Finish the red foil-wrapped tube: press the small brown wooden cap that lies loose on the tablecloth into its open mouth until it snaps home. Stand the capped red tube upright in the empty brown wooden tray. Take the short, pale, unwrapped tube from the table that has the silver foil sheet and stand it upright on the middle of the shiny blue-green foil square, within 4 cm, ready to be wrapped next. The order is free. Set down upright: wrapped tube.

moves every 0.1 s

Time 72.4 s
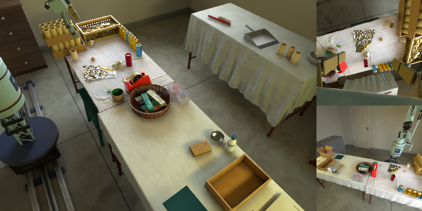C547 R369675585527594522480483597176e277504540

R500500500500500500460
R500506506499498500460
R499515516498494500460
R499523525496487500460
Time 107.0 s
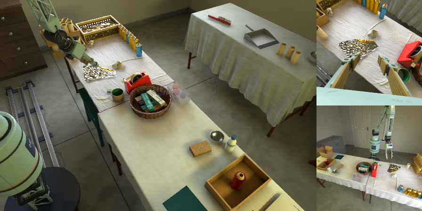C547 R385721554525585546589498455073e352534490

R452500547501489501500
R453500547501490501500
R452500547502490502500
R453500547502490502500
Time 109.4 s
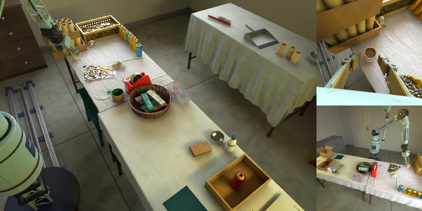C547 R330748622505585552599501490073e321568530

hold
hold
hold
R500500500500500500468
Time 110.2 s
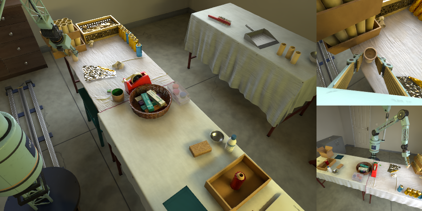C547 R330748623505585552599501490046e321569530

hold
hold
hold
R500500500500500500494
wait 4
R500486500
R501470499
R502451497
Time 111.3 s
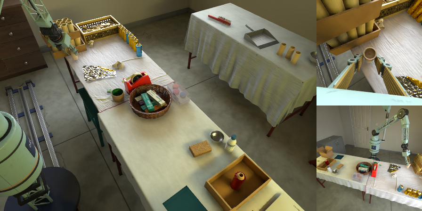C547 R330742623505585553599500490046e321564527

R504442495499501500500
R510440486499502500500
R518445475499503500500
R527459463500504500500
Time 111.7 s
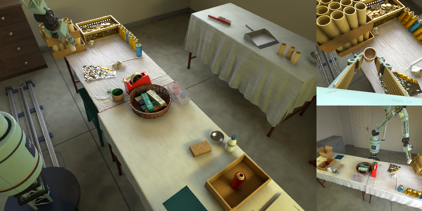C547 R334718617507585553599500487046e321546511

R533473454499505500500
R538488448499506500500
R540497446498506500500
R541500445499507500500
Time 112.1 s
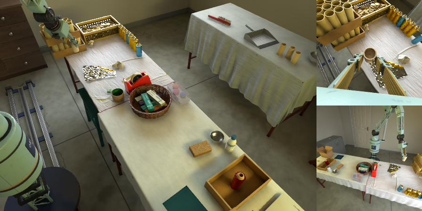C547 R348711596510584553598501480046e329534498

R541501445498508499500
R541501445498508499500
R541501444497509499500
R542501445498510499500
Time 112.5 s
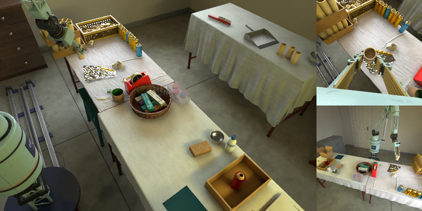C547 R365711572515584552595502470046e339529489

R542501446498510499500
R543501447498510498500
R544501448498511498500
R546501449498512499500
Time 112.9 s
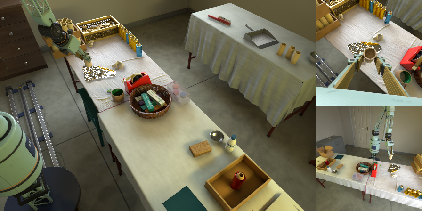C547 R382711550522584549590502457046e349526479

R549502451498512499500
R551501453498512499500
R552500455498513498500
R553500456498513498500
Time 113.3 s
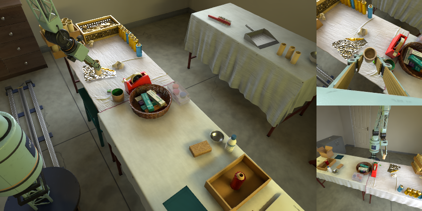C547 R402711530529585544582502443046e362524470

R553500457498513498500
R553501456498514498500
R550501455498514498500
R548500452499513498500
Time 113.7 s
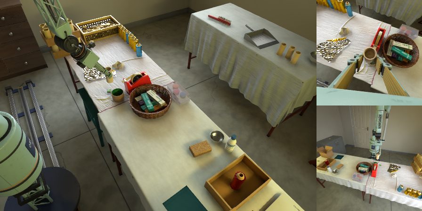C547 R423711511536585538571501430046e373524459

R546500449499513498500
R544500447499513499500
R542501447498514499500
R541500445498514499500
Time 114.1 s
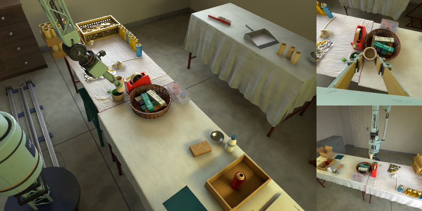C547 R439711492541585533560502420046e384524447

R538500444498513498500
R536500442498513498500
R533500441498513499500
R531500439498514499500
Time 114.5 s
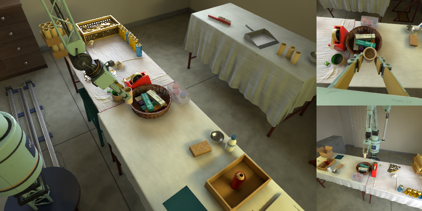C547 R456711465546585524544502410046e391524433

R529500438498514499500
R526500437498513499500
R524500436498513499500
R525500436498513499500
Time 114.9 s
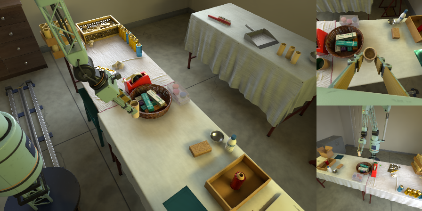C547 R467711438550585516527502404046e397524418

R527501437498513499500
R529500438498513499500
R530499439498513499500
R533500440498512499500
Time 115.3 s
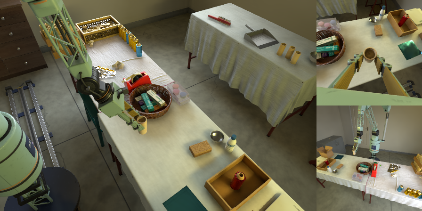C547 R478711412552585507511502401046e401525403

R535501441498511499500
R536501443498510499500
R537500444498510499500
R538499444498510499500
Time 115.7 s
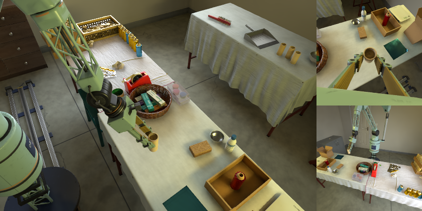C547 R493711388552586500497501400046e406529390

R539500444498509499500
R539500444498509498500
R539500444498508498500
R539501444499508498500
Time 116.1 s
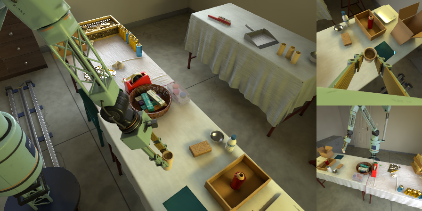C547 R509711364551586493485500401046e411534379

R539505444499507498500
R537515447499506498500
R534526452499506498500
R526541464
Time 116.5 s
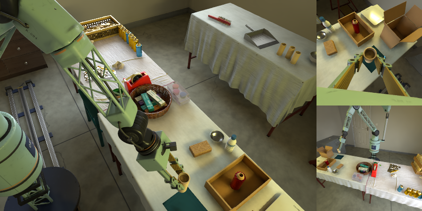C547 R524717342549586488476500403046e420544367

R515549476499503497500
R506543488
R502529496
R499514500
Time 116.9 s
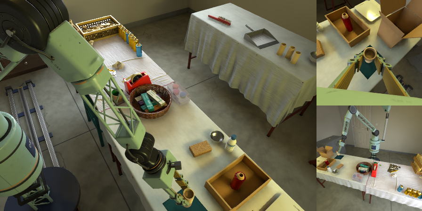C547 R528733336551585487474500403046e431557362

hold
hold
hold
R505512496
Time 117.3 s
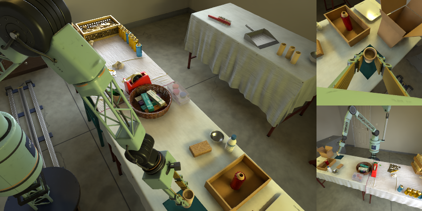C547 R528734336551585486474500403046e432558362

R510523493
R509529494
R503524498
R500517499499501499500
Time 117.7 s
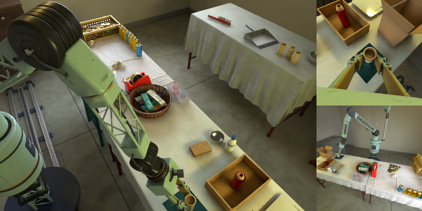C547 R531745334551585486474500403046e438567359

R500514500499501500527
R500506500
hold
hold
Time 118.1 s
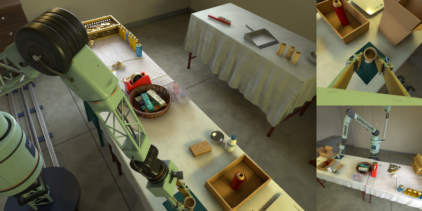C547 R531748334551585485473499404059e439570359

hold
hold
hold
hold
R493489502
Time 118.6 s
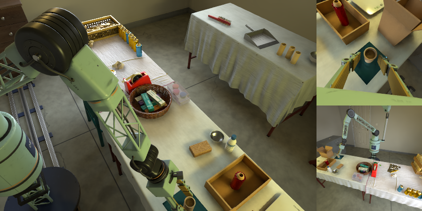C547 R531748334551585485473499404073e439569359

R485476504
R477462506
R474457507
R473454508
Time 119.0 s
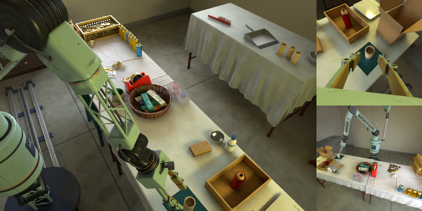C547 R521732336552584485473499404073e430556362

R473456507
R479467506
R486478503
R494490502
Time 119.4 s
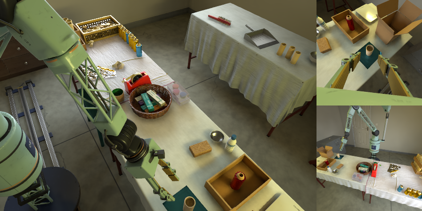C547 R513719339551584485473499404073e418543365

R498497500
hold
hold
hold
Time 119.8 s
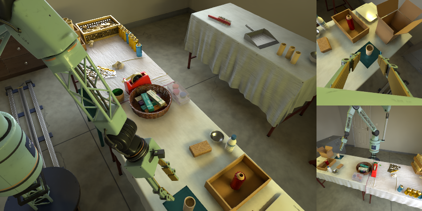C547 R513719339551585485473499404073e418542365

hold
hold
hold
hold
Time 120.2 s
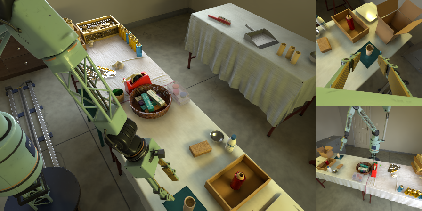C547 R513719339551585485473499404073e418542365

hold
hold
hold
hold
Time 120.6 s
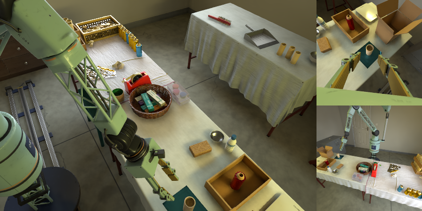C547 R513719339551585485473499404073e418542365

done
